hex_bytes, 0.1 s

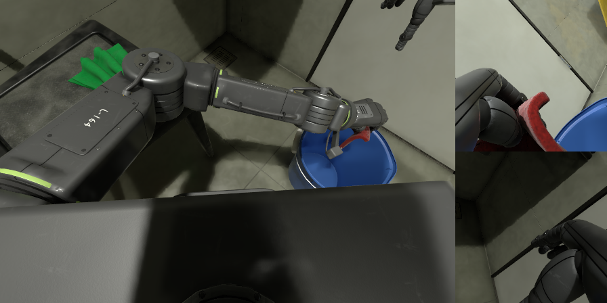R 326 275 379, -1 99 14, -6 -14 99, 81, tips 13 -10 103, 18 89 104, 3 89 105, -11 90 102, -24 88 86. L 336 439 231, 48 88 8, -86 48 -14, 0, tips 1 -49 96, 17 -34 102, 4 -56 107, -12 -50 103, -24 -44 92. Camera 836, 0 93 37, 100 0 0

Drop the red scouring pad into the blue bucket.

8007FE8048008008000008008008008008008008008008008008008008008008007FB806805800800800FFF800800800800800800800800800800800800800800800
